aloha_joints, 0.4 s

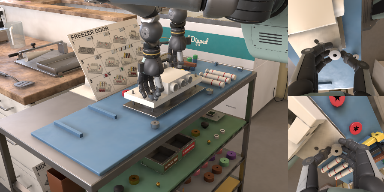R joints 111 20 -133 100 -54 11 -156, 541 -150 98, 3 -3 -100, 78 -62 5, 24, tips 0 -21 145, 23 15 146, 0 21 147, -23 15 146. L joints 99 34 -114 119 -68 -4 156, 443 139 98, 4 -3 -100, -96 29 -4, 24, tips 0 19 144, 23 -17 145, 0 -22 146, -23 -17 145. Torso joints 855. Base. Camera -231 931 566, 61 -67 -42, -75 -66 -4
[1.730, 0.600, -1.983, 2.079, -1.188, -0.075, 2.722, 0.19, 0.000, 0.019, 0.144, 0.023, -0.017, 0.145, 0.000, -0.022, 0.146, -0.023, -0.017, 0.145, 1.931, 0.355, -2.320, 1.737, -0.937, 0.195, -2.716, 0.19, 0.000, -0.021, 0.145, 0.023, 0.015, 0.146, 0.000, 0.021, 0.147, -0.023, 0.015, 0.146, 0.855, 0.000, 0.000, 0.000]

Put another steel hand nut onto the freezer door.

[1.793, 0.589, -2.073, 2.060, -1.104, 0.000, 1.760, 0.07, 0.000, 0.017, 0.144, 0.023, -0.018, 0.145, 0.000, -0.014, 0.144, -0.023, -0.017, 0.145, 1.830, 0.392, -2.168, 1.664, -1.102, 0.186, -1.858, 0.07, 0.000, -0.016, 0.143, 0.023, 0.015, 0.146, 0.000, 0.012, 0.144, -0.023, 0.015, 0.146, 0.856, 0.000, 0.000, 0.000]
